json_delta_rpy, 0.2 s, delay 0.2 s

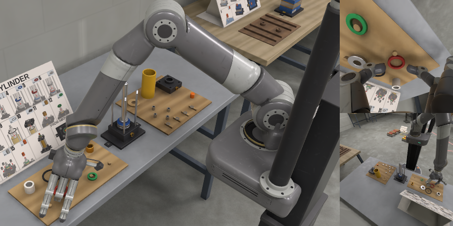R 531 387 22, 22 17 -96, -61 80 0, 50, tips 0 -38 160, 30 124 157, 0 36 162, -30 125 157. Base. Camera -253 967 1101, 44 -65 -62, -78 -62 10

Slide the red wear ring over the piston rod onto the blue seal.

{"arm": {"position": {"x": -0.3, "y": -0.6, "z": -3.8}}}
